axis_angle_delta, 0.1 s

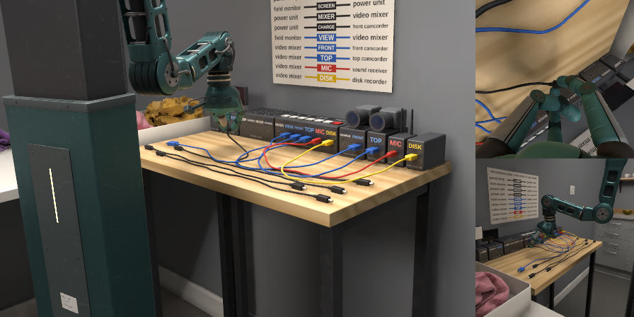R 445 59 60, 54 23 -81, 74 33 59, 21, tips 0 30 105, 11 7 154, -12 7 154. Base. Camera -724 -786 355, 79 55 -26, 56 -83 -5

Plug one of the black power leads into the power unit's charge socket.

position: 0.8 -2.2 -0.1; rotation: 0.01 -0.02 -1.00 14.0; gripper: 0.6; thumb: 0.0 0.0 0.0; index: -1.5 -0.9 -0.9; middle: 1.5 -0.9 -0.9
